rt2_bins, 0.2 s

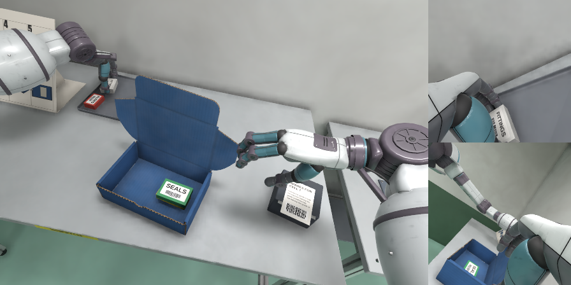R 768 -204 210, -12 52 -85, -19 83 53, 66, tips 21 15 153, 30 101 154, 6 101 154. L 983 469 30, 2 1 -100, -86 -52 -2, 67, tips 22 -14 153, 30 -101 154, 6 -101 154. Base. Camera 454 -207 599, 63 23 -74, 46 -88 13

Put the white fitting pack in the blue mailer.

0 128 128 128 128 128 128 113 128 128 128 128 128 128 128 128 128 128 127 146 128 128 128 143 128 127 128 128 130 128 128 129 128 128 128 128
